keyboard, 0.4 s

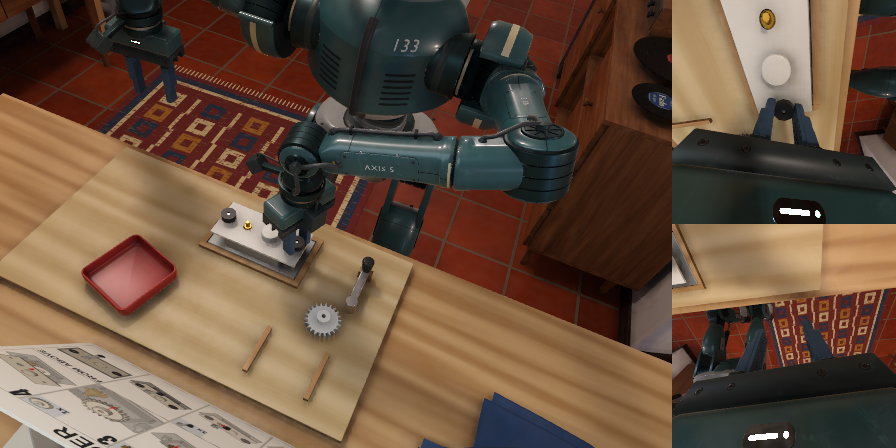R -261 566 746, 0 100 0, -96 0 29, 50. L 7 677 514, 0 100 0, 72 1 70, 25. Base. Camera 737, 8 77 63, 99 -11 0

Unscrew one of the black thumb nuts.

L> r2 z15
